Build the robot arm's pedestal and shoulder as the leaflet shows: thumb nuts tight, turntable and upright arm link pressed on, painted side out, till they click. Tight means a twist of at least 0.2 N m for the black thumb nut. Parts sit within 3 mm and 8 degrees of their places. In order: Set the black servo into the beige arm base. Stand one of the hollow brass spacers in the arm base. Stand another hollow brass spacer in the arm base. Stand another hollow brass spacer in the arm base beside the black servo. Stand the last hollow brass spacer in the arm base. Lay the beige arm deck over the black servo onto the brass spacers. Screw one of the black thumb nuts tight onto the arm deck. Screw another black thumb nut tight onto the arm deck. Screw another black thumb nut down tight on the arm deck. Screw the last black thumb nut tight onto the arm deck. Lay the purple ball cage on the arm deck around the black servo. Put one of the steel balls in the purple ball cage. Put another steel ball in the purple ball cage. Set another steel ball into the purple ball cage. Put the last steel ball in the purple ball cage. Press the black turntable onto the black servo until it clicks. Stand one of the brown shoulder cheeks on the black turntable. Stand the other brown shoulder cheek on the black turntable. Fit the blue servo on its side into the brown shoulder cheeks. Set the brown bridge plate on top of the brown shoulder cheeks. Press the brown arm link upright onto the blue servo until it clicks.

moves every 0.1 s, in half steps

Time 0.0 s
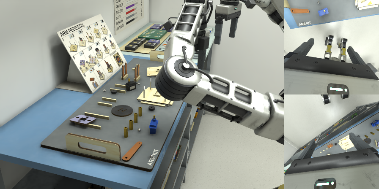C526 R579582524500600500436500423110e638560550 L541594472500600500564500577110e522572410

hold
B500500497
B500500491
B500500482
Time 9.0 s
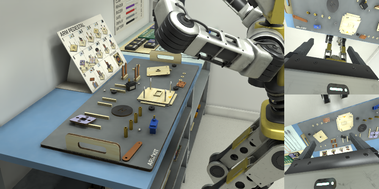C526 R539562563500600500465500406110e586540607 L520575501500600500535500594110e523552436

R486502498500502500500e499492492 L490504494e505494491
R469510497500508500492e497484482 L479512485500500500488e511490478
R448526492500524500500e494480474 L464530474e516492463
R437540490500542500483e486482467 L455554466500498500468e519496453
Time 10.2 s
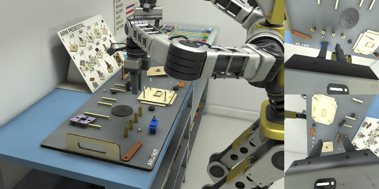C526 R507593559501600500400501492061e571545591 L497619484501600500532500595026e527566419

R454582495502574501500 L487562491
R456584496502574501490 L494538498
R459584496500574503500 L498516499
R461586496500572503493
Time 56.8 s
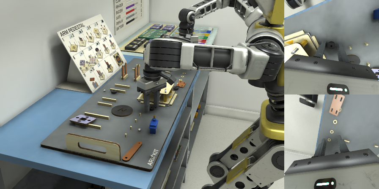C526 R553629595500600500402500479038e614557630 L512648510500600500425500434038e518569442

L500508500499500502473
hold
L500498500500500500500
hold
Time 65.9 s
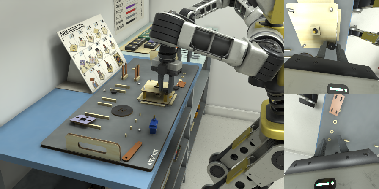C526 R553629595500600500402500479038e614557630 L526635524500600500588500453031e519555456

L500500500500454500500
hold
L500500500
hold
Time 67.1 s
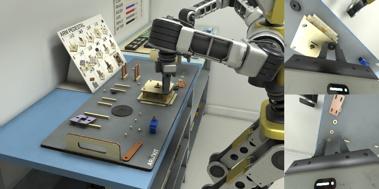C526 R553629595500600500402500479038e614557630 L526635524500600500503500400024e518559455

L500500500500622500500
L500500500500622500500e498510499
L500500500500622500500
L500500500500622500500
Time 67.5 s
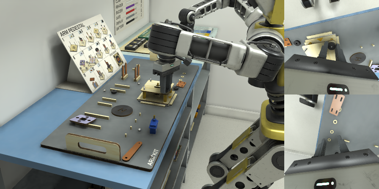C526 R553629595500600500402500479038e614557630 L526635524500600500424500435024e518562454

L500500500500622500500
L500500500500622500500e498508499
L500500500500620500500
L500500500500620500500
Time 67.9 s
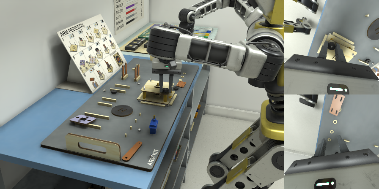C526 R553629595500600500402500479038e614557630 L526635524500600500402500518024e517564454

L500500500500622500500
L500500500500622500500e499506502
L500500500500622500500
L500500500500622500500
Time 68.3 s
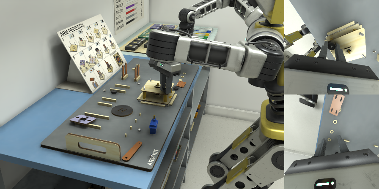C526 R553629595500600500402500479038e614557630 L526635524500600500443500582024e517566453

L500500500500622500500
L500500500500622500500
L500500500500622500500e500502500
L500500500500622500500
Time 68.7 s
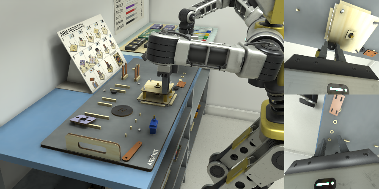C526 R553629595500600500402500479038e614557630 L526635524500600500539500592024e517568453

L500500500500622500500
L500500500500620500500
L500500500500618500500
L500500500500602500500e500500500
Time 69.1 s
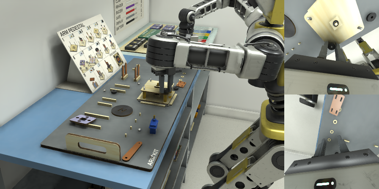C526 R553629595500600500402500479038e614557630 L526635524500600500592500539024e516570453

L500500500500574500514
L500500500500516500507
L500500500500456500500
L500500500500412500500
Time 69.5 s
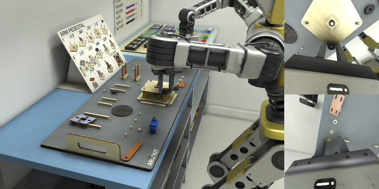C526 R553629595500600500402500479038e614557630 L526635524500600500597500524031e516570453

L500500500500390500500
L500500500500380500500e502490501
L500500500500378500500
L500500500500378500500
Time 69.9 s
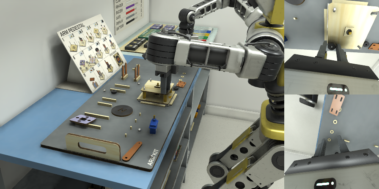C526 R553629595500600500402500479038e614557630 L526635524500600500546500589031e517568453

L500500500500378500500
L500500500500378500500e502488501
L500500500500378500500
L500500500500380500500
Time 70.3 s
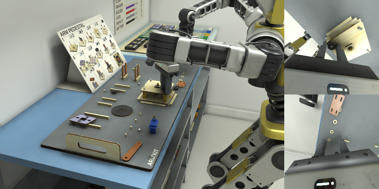C526 R553629595500600500402500479038e614557630 L526635524500600500450500587031e517566453

L500500500500380500500
L500500500500378500500e502490501
L500500500500378500500
L500500500500378500500
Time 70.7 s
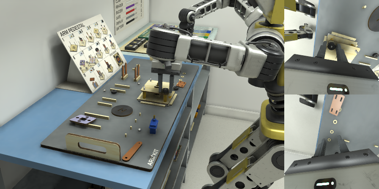C526 R553629595500600500402500479038e614557630 L526635524500600500401500516031e517565454

L500500500500378500500e503486503
L500500500500378500500
L500500500499380502500
L500500500499380502500
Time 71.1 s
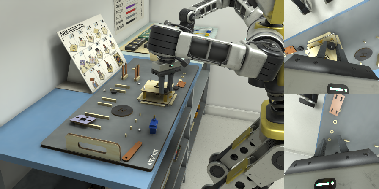C526 R553629595500600500402500479038e614557630 L526635524500600500419500442031e517563454

L500500500500378500500
L500500500500378500500e503486503
L500500500500378500500
L500500500500378500500
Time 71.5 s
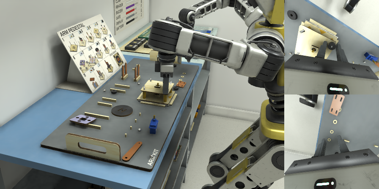C526 R553629595500600500402500479038e614557630 L526635524500600500506500400031e518560455

L500500500500378500500
L500498500500380500500e506480508
L500500500500382500500
L500500500500398500500
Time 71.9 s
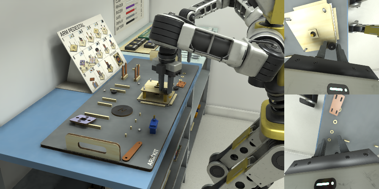C526 R553629595500600500402500479038e614557630 L526635524500600500580500440031e519557456

L500500500500420500500
L500500500500454500500
hold
hold
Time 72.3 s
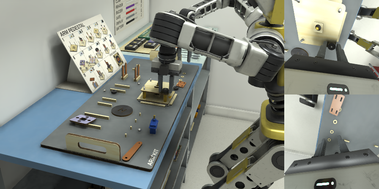C526 R553629595500600500402500479038e614557630 L526635524500600500594500465031e519555456

hold
L500500500500530500483
L500500500500564500500
L500500500500592500500
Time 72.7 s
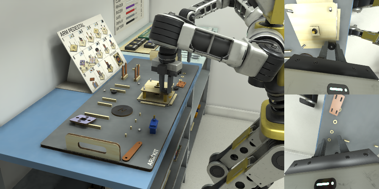C526 R553629595500600500402500479038e614557630 L526635524500600500579500438023e519556456

L500500500500610500500
L500500500500620500500e497510497
L500500500500622500500
L500500500500622500500
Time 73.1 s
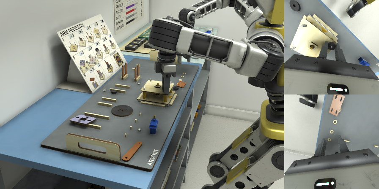C526 R553629595500600500402500479038e614557630 L526635524500600500503500400023e518559455

L500500500500622500500
L500500500500622500500
L500500500500622500500e498508499
L500500500500622500500
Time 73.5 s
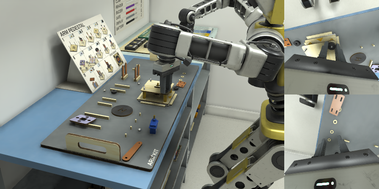C526 R553629595500600500402500479038e614557630 L526635524500600500424500435023e518562454

L500500500500620500500
L500500500500620500500
L500500500500622500500e498508499
L500500500500622500500
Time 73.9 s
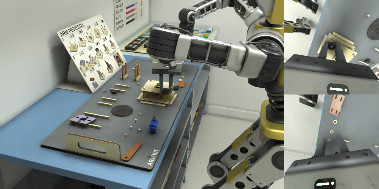C526 R553629595500600500402500479038e614557630 L526635524500600500400500507023e517565454

L500500500500622500500
L500500500500622500500
L500500500500622500500e500502500
L500500500500622500500
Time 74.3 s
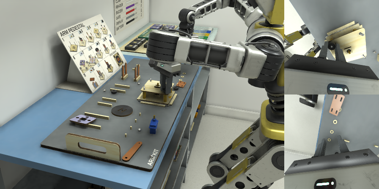C526 R553629595500600500402500479038e614557630 L526635524500600500453500588023e517566454

L500500500500622500500
L500500500500622500500
L500500500500622500500
L500500500500622500500e500502500
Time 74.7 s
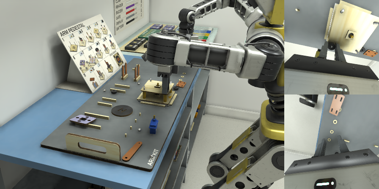C526 R553629595500600500402500479038e614557630 L526635524500600500539500592023e516569453

L500500500500620500500
L500500500500620500500
L500500500500618500500
L500500500500604500500
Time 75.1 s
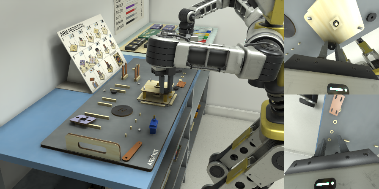C526 R553629595500600500402500479038e614558630 L526635524500600500592500539023e516570453

L500500500500576500514
L500500500500516500508e500496503
L500500500500456500500
L500500500500412500500
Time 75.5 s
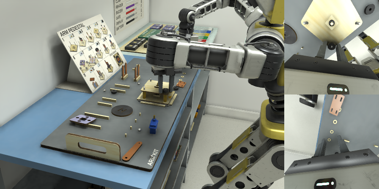C526 R553629595500600500402500479038e614557630 L526635524500600500597500524031e516570453

L500502500500388500500
L500500500500380500500e502490504
L500500500500378500500
L500500500500378500500
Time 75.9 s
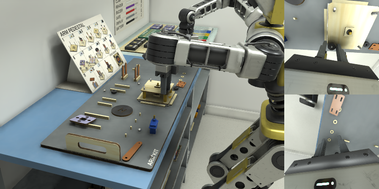C526 R553629595500600500402500479038e614557630 L526635524499600500536500593031e516568453

L500500500500378500500
L500500500500378500500e502490501
L500500500500378500500
L500500500500380500500
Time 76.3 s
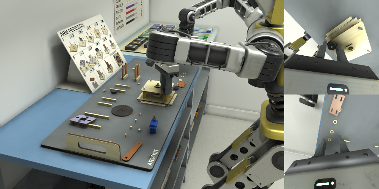C526 R553629595500600500402500479038e614557630 L526635524500600500450500587031e517567454

L500500500500380500500
L500500500500378500500e502488501
L500500500500378500500
L500500500502378501500
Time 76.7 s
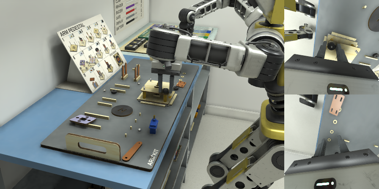C526 R553629595500600500402500479038e614557630 L526635524500600500401500516031e517565454

L500500500500378500500
L500498500500378500500e503486503
L500500500500378500500
L500500500500380500500
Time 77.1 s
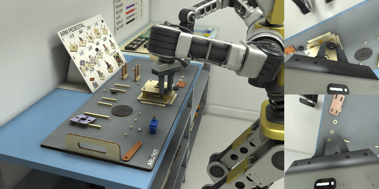C526 R553629595500600500402500479038e614557630 L526635524500600500426500433031e517563454

L500500500500380500500
L500500500500378500500e503484505
L500500500500378500500
L500500500499378502500
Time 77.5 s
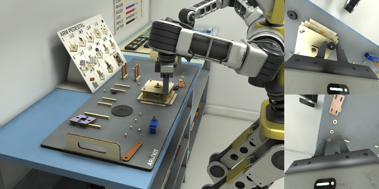C526 R553629595500600500402500479038e614557630 L526635524500600500506500400031e518560455

L500500500500378500500
L500500500500378500500e505486507
L500500500500382500500
L500500500500398500500
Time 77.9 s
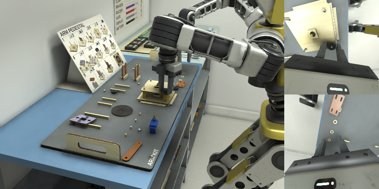C526 R553629595500600500402500479038e614557630 L526635524500600500580500440031e519557456

L500498500500422500500
L500500500500456500500
L500500500500484500500
hold
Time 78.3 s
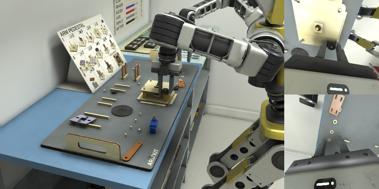C526 R553629595500600500402500479038e614557630 L526635524500600500594500465031e519556456

hold
L500500500500530500483
L500500500500564500500
L500502500500592500500e497510497
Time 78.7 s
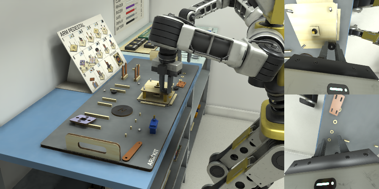C526 R553629595500600500402500479038e614557630 L526635524500600500579500438022e519557456

L500502500500610500500
L500502500500620500500
L500502500500622500500
L500502500500622500500e498508499
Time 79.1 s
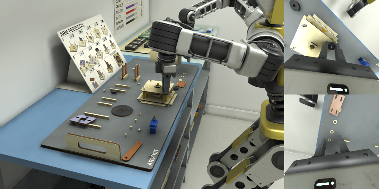C526 R553629595500600500402500479038e614557630 L526635524500600500503500400022e518560455

L500502500500622500500
L500502500500622500500
L500502500500622500500
L500502500500622500500
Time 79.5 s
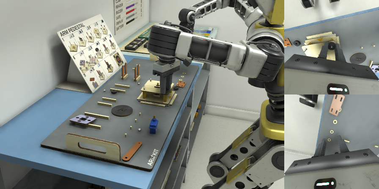C526 R553629595500600500402500479038e614557630 L526635524500600500424500435022e517563454

L500502500500622500500
L500502500500622500500e499506502
L500502500500620500500
L500502500500620500500
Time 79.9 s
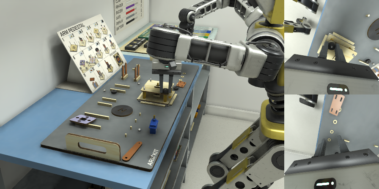C526 R553629595500600500402500479038e614557630 L526635524500600500402500518022e517565454

L500502500500622500500
L500502500500622500500
L500502500500622500500e500502500
L500502500500622500500
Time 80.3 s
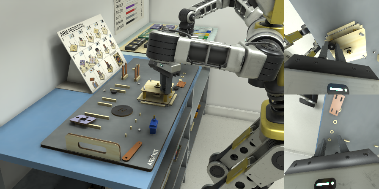C526 R553629595500600500402500479038e614557630 L526635524500600500453500588022e517567453

L500502500500622500500
L500502500500622500500
L500502500500622500500
L500502500500622500500e498506499
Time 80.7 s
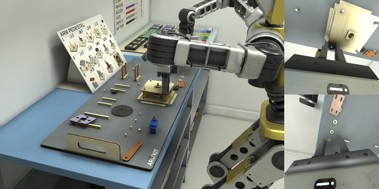C526 R553629595500600500402500479038e614557630 L526635524500600500539500592022e516569453

L500502500500622500500
L500502500500622500500
L500502500500618500500
L500502500500602500500e500502497
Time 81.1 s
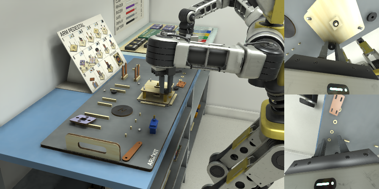C526 R553629595500600500402500479038e614557630 L526635524500600500595501530022e516570453

L500502500500574500514
L500502500500516500509
L500500500500456500500
L500498500500412500500
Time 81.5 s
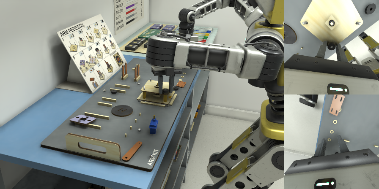C526 R553629595500600500402500479038e614557630 L526636523500600500595500532031e516570453

L500500500500388500500e502490501
L499500502500380500500
L500500500500380500500
L500500500500380500500
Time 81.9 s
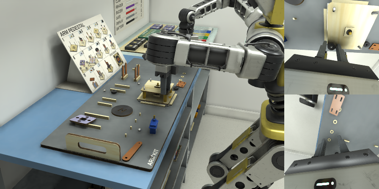C526 R553629595500600500402500479038e614557630 L526636524500600500537500593031e516569453

L500500500500378500500
L500500500502378501500e502490501
L500500500502378501500
L500500500500378500500
